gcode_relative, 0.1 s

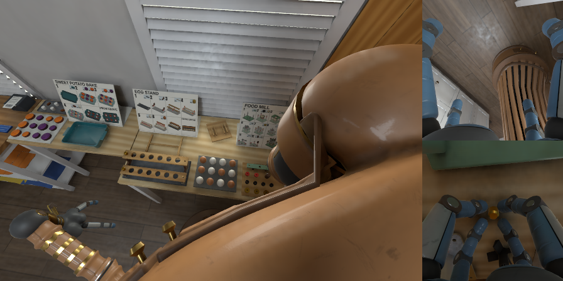R 48 -835 24, 0 0 -100, 100 -2 0, 32, tips 0 -25 178, 25 0 178, 1 26 178, -26 0 178. L 435 416 132, 0 0 -100, 86 -50 0, 195, tips 0 110 179, 110 0 179, 0 -110 179, -110 0 179. Base. Camera 88 -40 991, 42 -28 -86, -56 -83 0

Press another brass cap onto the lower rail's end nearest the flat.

T1 G91 G1 X0.1 Y0.6 Z0.0 A0.0 B0.0 C0.0 S32.1
